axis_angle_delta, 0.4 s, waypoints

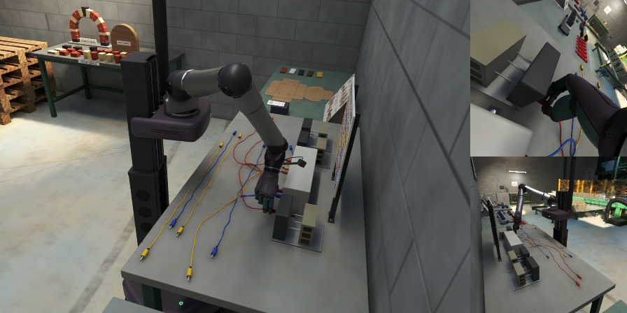R 436 -206 52, 0 0 -100, -18 -98 0, 8, tips 15 35 124, 24 59 125, 6 56 125, -10 43 56, -22 42 51. Base. Camera 400 -1215 855, -9 86 -51, 99 13 5

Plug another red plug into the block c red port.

position: 1.4 0.0 0.2; rotation: -0.33 -0.62 0.71 0.1; gripper: 0.0; thumb: 0.2 2.1 -0.8; index: -0.2 -1.0 -0.3; middle: -0.1 -0.9 -0.4; ring: 0.0 0.0 0.0; little: 0.0 0.0 0.0
base: 0.0 0.0 0.0
